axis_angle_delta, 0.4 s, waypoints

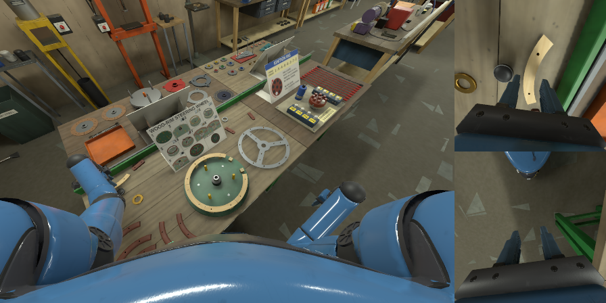R 269 -441 101, 0 0 -100, 77 64 0, 40. L 438 635 51, 0 0 -100, 75 66 0, 40. Base. Camera 101 -1 848, 55 -1 -83, -2 -100 0

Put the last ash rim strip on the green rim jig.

right position: 0.0 0.0 0.0; gripper: 3.9
left position: -0.3 0.0 -4.1
base: 0.0 0.0 0.0
